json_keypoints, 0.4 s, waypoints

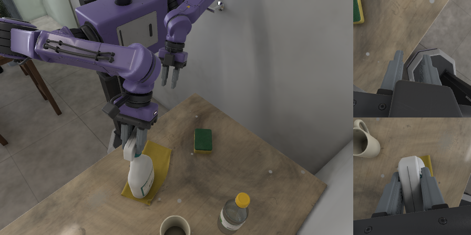R 562 -356 248, 19 -38 -91, -89 -45 0, 28. L 386 -70 165, 18 -38 -91, -90 -43 0, 28. Camera 867 -504 755, -45 45 -77, 70 72 1
{"right": {"points": [539.0, -310.7, 356.4, 583.6, -344.8, 247.7, 540.5, -366.6, 247.6]}, "left": {"points": [364.5, -24.7, 274.3, 364.4, -80.1, 165.2, 407.5, -59.6, 165.2]}}

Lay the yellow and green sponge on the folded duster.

{"right": {"points": [538.0, -309.6, 356.7, 596.0, -337.0, 248.0, 526.2, -372.4, 247.9]}, "left": {"points": [363.7, -23.2, 274.5, 363.4, -79.2, 165.7, 406.6, -58.6, 165.5]}}
